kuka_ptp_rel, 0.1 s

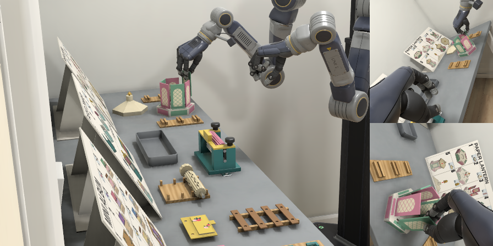R joints 62 18 -44 124 12 -92 -28, 430 -347 129, 9 -38 -92, 98 19 1, 0, tips 15 38 125, 24 52 126, 7 52 126, -10 42 58, -21 41 53. L joints 12 29 5 113 57 -110 -39, 442 131 210, 17 -30 -94, -47 81 -34, 16, tips 15 -31 125, 23 -63 126, 7 -62 125, -10 -40 66, -21 -39 59. Torso joints 568. Base. Camera 1459 1535 630, -45 -84 -30, -87 48 -4

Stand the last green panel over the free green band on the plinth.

R: PTP_REL {A1 0.08, A2 -0.16, A3 0.01, A4 -0.14, A5 -0.04, A6 0.25, A7 -0.18}
L: GRIP(16.4)
